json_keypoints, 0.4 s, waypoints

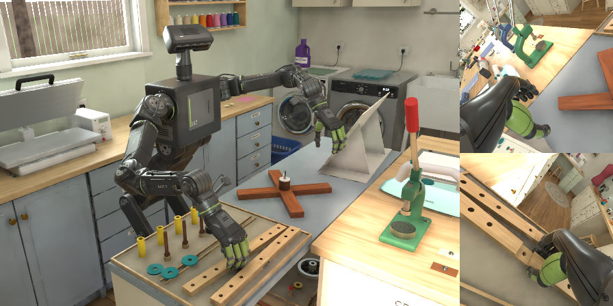R 587 -490 22, 0 0 -100, 100 -5 0, 25, tips 16 28 124, 20 69 125, 3 68 125, -12 67 122, -28 66 110. L 600 91 155, 0 0 -100, -94 35 0, 65, tips 15 -7 125, 21 -86 125, 4 -86 126, -12 -87 122, -27 -89 109. Base. Camera 1088 -1209 663, -54 76 -36, 82 57 -2
{"right": {"points": [586.6, -490.6, 142.4, 564.0, -489.2, 22.4, 609.3, -491.5, 22.4], "thumb": [16.2, 28.0, 123.7], "index": [20.5, 69.0, 125.0], "middle": [3.5, 67.8, 125.1], "ring": [-12.4, 66.5, 121.8], "little": [-28.0, 65.7, 109.5]}, "left": {"points": [600.4, 91.1, 274.6, 560.8, 105.9, 154.6, 640.2, 76.6, 154.6], "thumb": [15.2, -6.7, 124.6], "index": [21.2, -86.4, 125.5], "middle": [4.1, -86.2, 125.5], "ring": [-12.4, -86.6, 121.6], "little": [-27.4, -89.1, 109.2]}, "base": [0.0, 0.0, 0.000]}

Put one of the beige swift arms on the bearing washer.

{"right": {"points": [587.1, -491.0, 144.0, 571.7, -489.7, 24.0, 602.6, -491.3, 24.0], "thumb": [19.6, 66.6, 104.8], "index": [20.3, 46.1, 117.0], "middle": [4.0, 53.4, 120.1], "ring": [-12.1, 60.4, 120.0], "little": [-27.9, 64.7, 109.5]}, "left": {"points": [600.6, 90.7, 274.4, 560.9, 105.7, 154.4, 640.6, 76.3, 154.4], "thumb": [15.3, -6.2, 124.7], "index": [21.2, -86.9, 125.6], "middle": [4.2, -86.8, 124.9], "ring": [-12.4, -86.8, 121.6], "little": [-28.0, -89.6, 108.9]}}
